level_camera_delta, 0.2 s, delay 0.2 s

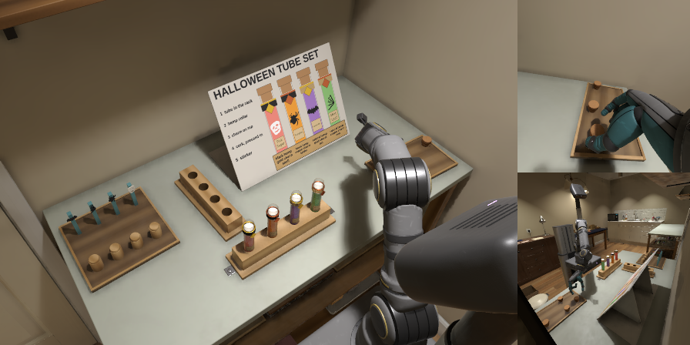R 363 881 887, -8 87 48, 99 1 14, 28, tips 13 11 105, 13 67 105, 5 36 63. Base. Camera 960, 0 74 67, 100 0 0

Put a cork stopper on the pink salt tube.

R502512501502514499500t501500500i500500500m500500500 B500500500
